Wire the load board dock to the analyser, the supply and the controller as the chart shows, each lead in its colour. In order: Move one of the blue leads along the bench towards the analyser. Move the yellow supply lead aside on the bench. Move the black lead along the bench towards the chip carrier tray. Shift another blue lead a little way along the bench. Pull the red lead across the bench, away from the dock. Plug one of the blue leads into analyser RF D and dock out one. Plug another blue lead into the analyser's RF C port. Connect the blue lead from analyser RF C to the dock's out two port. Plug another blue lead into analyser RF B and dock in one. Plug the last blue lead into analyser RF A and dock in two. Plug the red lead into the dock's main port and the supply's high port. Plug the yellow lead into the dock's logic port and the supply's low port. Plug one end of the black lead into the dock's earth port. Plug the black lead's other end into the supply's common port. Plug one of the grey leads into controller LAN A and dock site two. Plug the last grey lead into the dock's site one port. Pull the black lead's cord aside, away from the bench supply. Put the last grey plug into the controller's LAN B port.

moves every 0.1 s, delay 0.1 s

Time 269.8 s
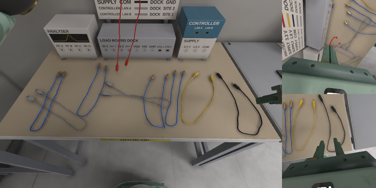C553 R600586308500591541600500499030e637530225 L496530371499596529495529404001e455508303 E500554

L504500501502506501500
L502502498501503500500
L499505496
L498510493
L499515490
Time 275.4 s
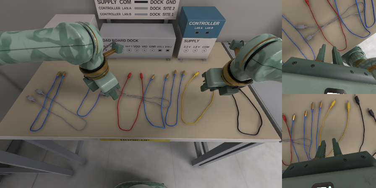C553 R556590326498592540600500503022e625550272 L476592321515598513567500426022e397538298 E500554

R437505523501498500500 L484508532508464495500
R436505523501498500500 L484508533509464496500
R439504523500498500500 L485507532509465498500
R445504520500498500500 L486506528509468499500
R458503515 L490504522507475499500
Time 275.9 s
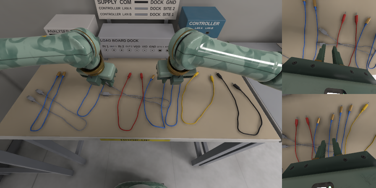C553 R527593337498592540600499506022e597554298 L469596336508594532597500476022e395540296 E500554

R472503510501499501500 L493502514505484500500
R487501505 L497500506502493501500
L500499501501498500500
hold
hold
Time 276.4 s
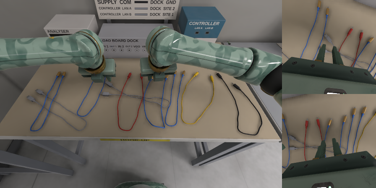C553 R514594342497591540600500507022e584554303 L465597343499592540600500502022e397540298 E500554

hold
L500500500
hold
R501499500
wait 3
B501501500
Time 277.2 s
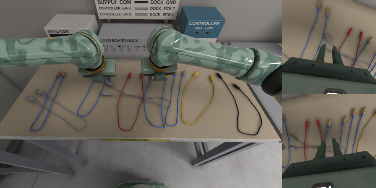C553 R514594343497591540600500507022e584554303 L466597343500592540600500502022e397540298 E500554

B503502500
B507504500
B511507500
B514509500
B517511500
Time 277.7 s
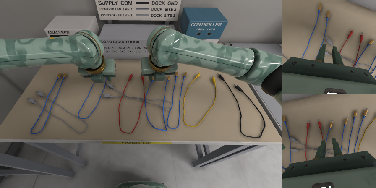C553 R514594343497591541600500507022e585554302 L465597344500592540600500502022e397540297 E500554

B519512500
B521514499
B523515499
B524515500
B525515500
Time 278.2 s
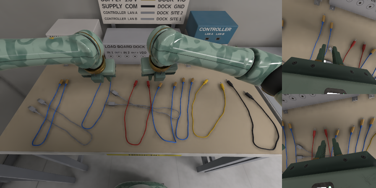C553 R514594343497591541600500507022e585554302 L466597344500592540600500502022e398540296 E500554

B524516500
B523515500
B521513500
B519512500
B517511500
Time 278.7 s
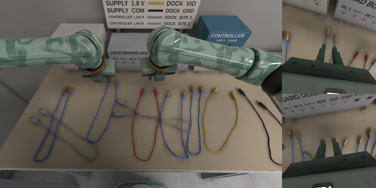C553 R514594343497591540600500507022e585554302 L466597343500592540600500502022e398540297 E500554

B514509500
B510507500
B506504500
hold
hold
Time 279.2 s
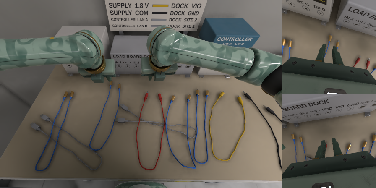C553 R514594343497591540600500507022e585554303 L466597343500592540600500502022e397540297 E500553

hold
hold
hold
hold
L500506503
L500514508
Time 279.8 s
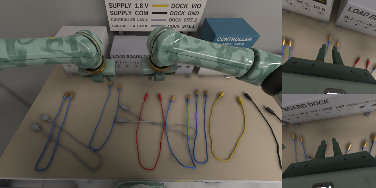C553 R514594343497591540600500507022e584554303 L466597343500592540600500502022e397540298 E500554

L501524513
L501530517501501500500
L501529516
L500524513
L500518509
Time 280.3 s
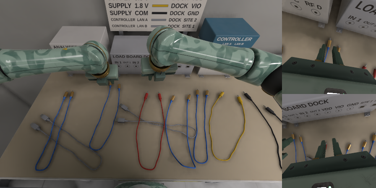C553 R514594343497591540600500507022e584554303 L466609350500592540600500501022e400548299 E500554

L500511505
L500505502
L500501500500500500478
hold
hold
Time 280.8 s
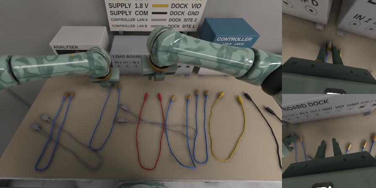C553 R514594343497591541600500507022e584554303 L466615353500592540600500501012e402551299 E500554

hold
L500499500
L499495500
R499500499 L498490500
R494500500 L494482499
R486501500 L488475499
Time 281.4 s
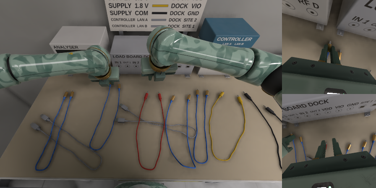C553 R514594342497591540600500507022e584554303 L466613353500591540600500501011e401550299 E500554

R475502500 L475471500
R464503500500499500500 L463472499
R452505501 L451478499
R446507501500499500500 L445486499
R449511500500499500500 L447492499
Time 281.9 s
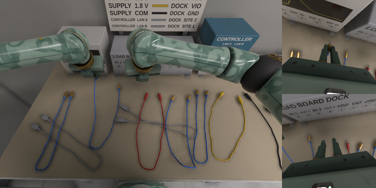C553 R499596343497592540600500508022e570555306 L450600353500591541600500501011e389543292 E500554

R456515500 L453496499
R467517500500499501500 L467498499
R477517500 L479499499
R488514500 L490499500
R494510500
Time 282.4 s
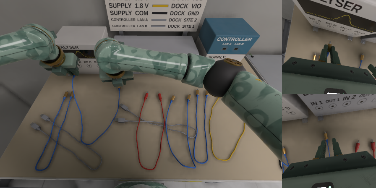C553 R478604344497592539600500509022e550558305 L430598353500591541600500501011e378542280 E500554

R498505499
L501499499
hold
hold
R499504503
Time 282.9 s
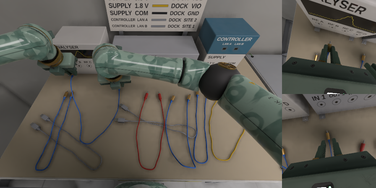C553 R477607344496592539600500509022e548560305 L429598353500591541600500501011e377542280 E500554

R498510506501500500500
R498515508
R498518509501501500500
R499515508
R499510505
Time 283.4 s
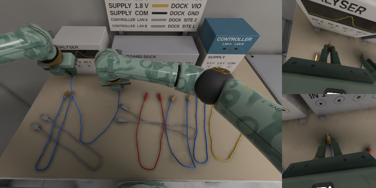C553 R476613348497591540600500508022e546562303 L429598353500591541600500501011e377542280 E500554

R500505502
hold
hold
hold
R500499499500500500478
hold
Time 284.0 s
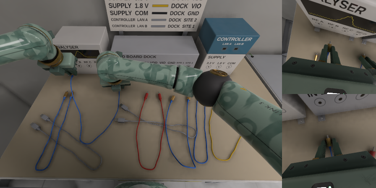C553 R476615349497591541600500508022e545564303 L429598353500591541600500501011e377542280 E500554

hold
hold
R500497500
R500493500
R504485500 L503499500
R510477500500501500500 L509499501
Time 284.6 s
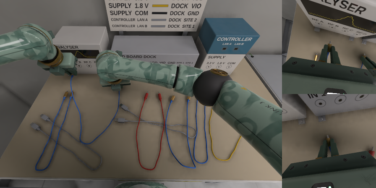C553 R476614349497591540600500508011e545563303 L429598353500591541600500501011e377542280 E500554

R520471502500502500500 L519498504500501500500
R533469504500504500500 L530497506e517497520
R541472505500504499500 L538499509e523497525
R545478505499505499500 L541503511501501500500
R538486504499504499500 L536507511
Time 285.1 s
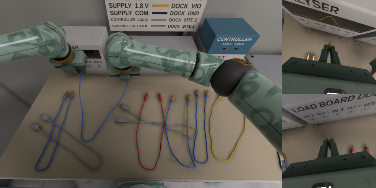C553 R488600350498591541600500504011e557557306 L440597356500592540600500500011e384542287 E500554

R527492502500503500500 L526510510
R516497501500502500500 L514510507
L506509505
R502499500 L501506503
hold
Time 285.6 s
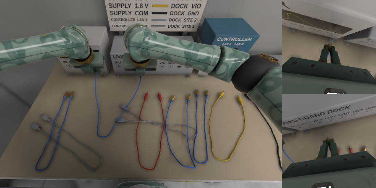C553 R500596351500591541600500500011e568555306 L452602360500591541600500500011e393545295 E500554

hold
hold
L500500502
L500499505499500501500
L500499509
L500498511
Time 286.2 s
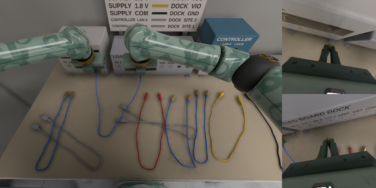C553 R501596351500591541600500500011e568555306 L452603362500592540600500499011e394545295 E500554

L500499511
L500499510
L500499510
L500499510
L499500509
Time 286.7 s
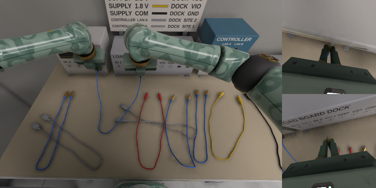C553 R501596352500591541600500500011e568555307 L452603367500592539600500499011e397545298 E500554

hold
L499499501
L499499498
L500499498
L500499498
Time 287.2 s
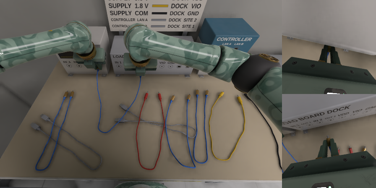C553 R501596351500591541600500500011e568555307 L452603368500592539600500499011e397545298 E500554

hold
hold
L500499498500501500512
hold
L500499498500500500500
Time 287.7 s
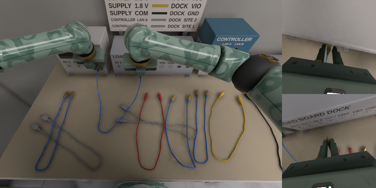C553 R501596351500591541600500500011e568555306 L452603367500592540600500499023e397546297 E500554

hold
L500497499
L500492497
R496499500 L498486492
R490499502 L493481485
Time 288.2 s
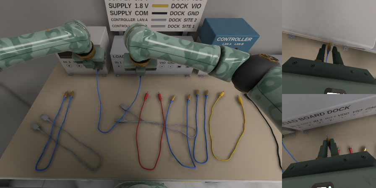C553 R500596351500591541600500500011e568555306 L452601366500592540600500499023e396545297 E500554

R481501506 L483480477
R473504511 L472484467499500500500
R470508512 L460491460
R473512513 L452497454
R481513510 L451501453
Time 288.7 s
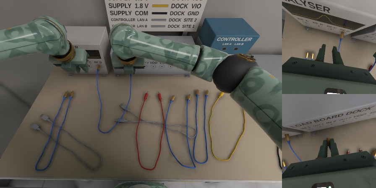C553 R489599356501592540600500499011e556555307 L438593351500591540600501499023e383540286 E500554

R491511507 L455501457498500499500
R498507504 L464501466
R501504502500500500500 L475501476
L486501486
hold
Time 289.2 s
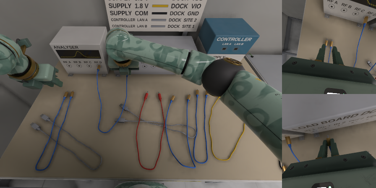C553 R485603360500591541600500499012e550557306 L419594334501592539600500498023e367539262 E500554

L499500499
hold
hold
R500499502 L500499499
R500498505
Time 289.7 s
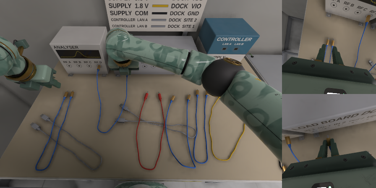C553 R485604360500591540600500499012e549557306 L418594333501592539600500498023e366539260 E500554

R500498508
R499498510
R499498511
R500498510
R501499510
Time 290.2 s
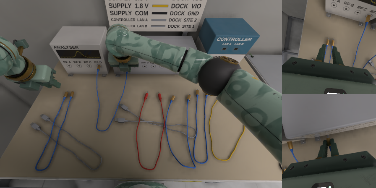C553 R485603364500592540600500499012e547556305 L418594333501592539600500499023e366539260 E500554

R500499509
R500499510
R500499510
hold
hold
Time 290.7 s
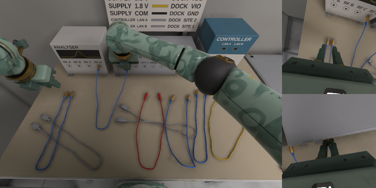C553 R485603368500592539600500499012e544555306 L418594333501592539600500498023e366539261 E500554

R501499502
R501499499
R500499498
hold
hold
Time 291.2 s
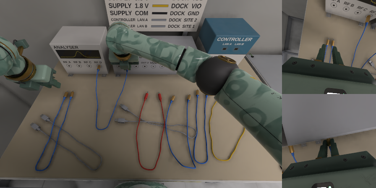C553 R485603367500592540600500499012e545555305 L418594333501592539600500498023e366539260 E500554

R500499499500500500511 L500507501501500500496
L499517502
L498528504
L498535506501501500500
L498536507
